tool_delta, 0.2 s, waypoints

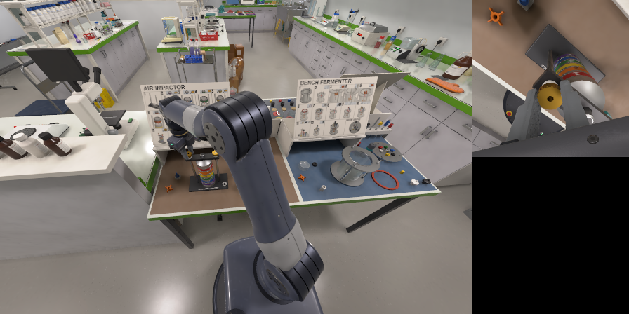R -205 507 458, 0 100 0, 46 0 89, 25. Base. Head -6 49. Camera 751, 0 75 66, 100 0 0

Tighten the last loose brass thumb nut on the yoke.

R500500500500500554492 B500500500
